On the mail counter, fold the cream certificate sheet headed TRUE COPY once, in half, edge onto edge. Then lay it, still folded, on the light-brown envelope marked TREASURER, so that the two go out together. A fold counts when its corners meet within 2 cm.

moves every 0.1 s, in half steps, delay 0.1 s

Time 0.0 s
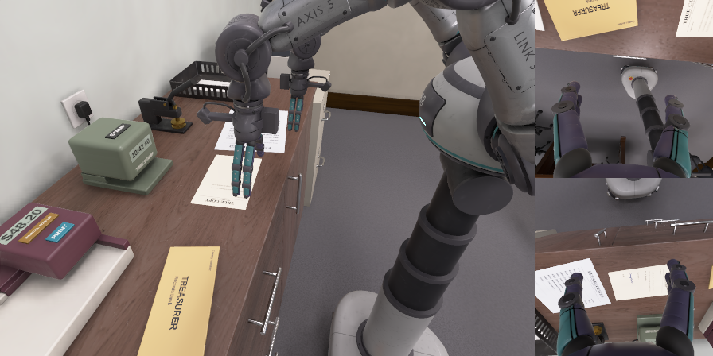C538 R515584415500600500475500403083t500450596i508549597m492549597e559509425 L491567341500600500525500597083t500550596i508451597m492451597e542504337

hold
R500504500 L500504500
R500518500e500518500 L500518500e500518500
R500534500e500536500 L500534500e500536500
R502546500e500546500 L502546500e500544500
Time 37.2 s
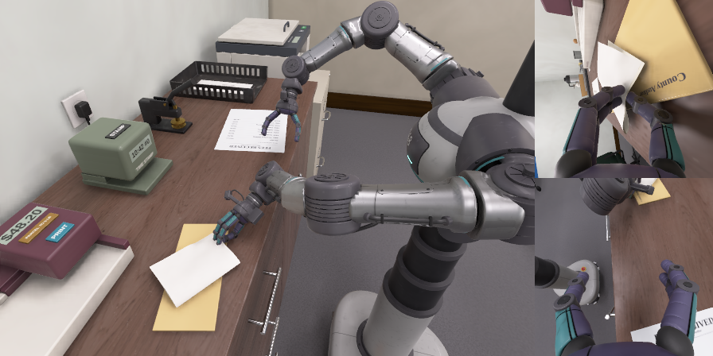C538 R505600422475571434404493528075t500457596i508543597m492543597e565544453 L472624356434543438531590530001t500507596i508496596m492494598e522581338

L500492498515500483500t500506500i500492501m500493499
L500490500521500479500t500509500i500489500m500490499
L502492502523500477500t500510500i500488500m500488499
L506492504523500477500t500508500
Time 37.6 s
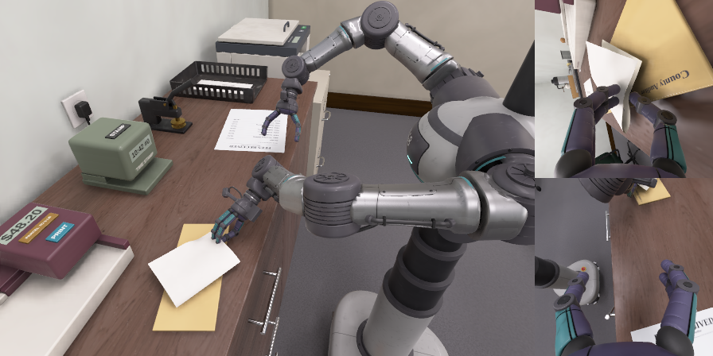C538 R505600422475571434404493528075t500457596i508543597m492543597e565544453 L472623356439555442540584538012t500512596i508489597m492489597e521579335

L508490508521500477500m500495500
L513492513513500485500
L519496519
L527492524
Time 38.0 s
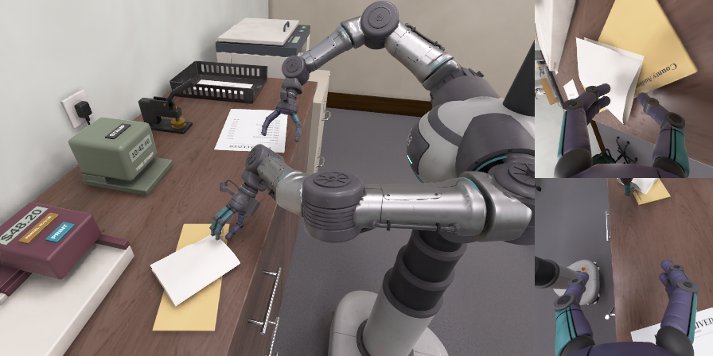C538 R505600422475571434404493528075t500457596i508543597m492543597e565544453 L474621358449571451551571548028t500520596i508481597m492481597e520576331

L532484528
L534470534e503494512
L536452536e501478518
Re500500500 L534438530e501454518
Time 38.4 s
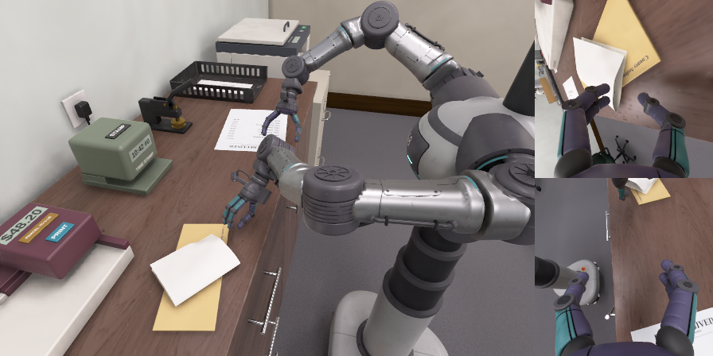C538 R505600422475571434404493528075t500457596i508543597m492543597e565544453 L480618364449571451552571549029t500520596i508480597m492481597e520575334

L527434524e503442518
L517456515e503462514
Le502488502
hold
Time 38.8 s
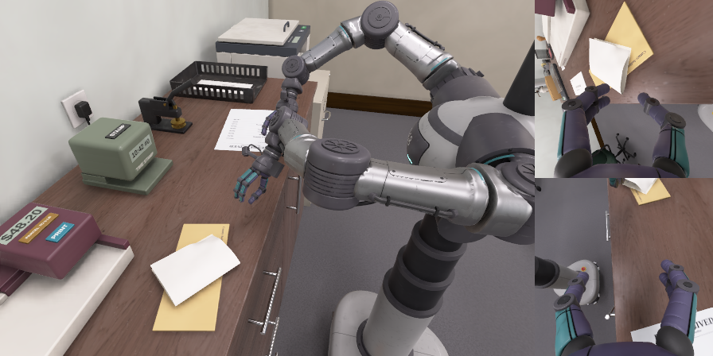C538 R505600422475571434404493528075t500457596i508543597m492543597e565544453 L486606370449571451551571548029t500520596i508480597m492481597e521566337

hold
hold
hold
hold
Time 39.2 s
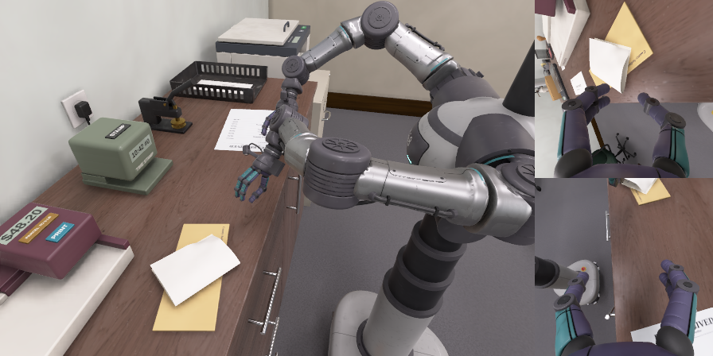C538 R505600422475571434404493528075t500457596i508543597m492543597e565544453 L486606370449571451551571549029t500520596i508480597m492481597e521566337

hold
hold
hold
hold
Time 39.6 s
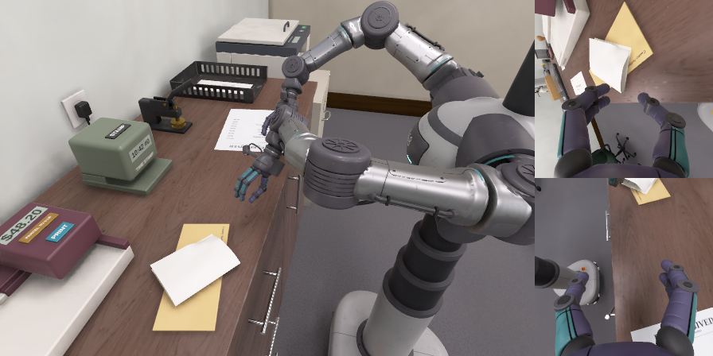C538 R505600422475571434404493528075t500457596i508543597m492543597e565544453 L486606370449571451551571549029t500520596i508480597m492481597e521566337

hold
hold
hold
hold
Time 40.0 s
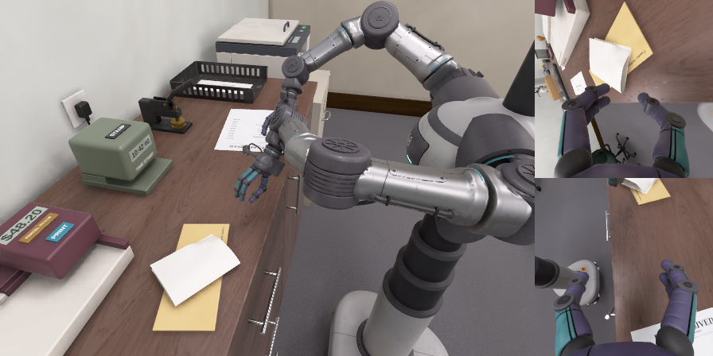C538 R505600422475571434404493528075t500457596i508543597m492543597e565544453 L486606370449571451551571549029t500520596i508480597m492481597e521566337

done
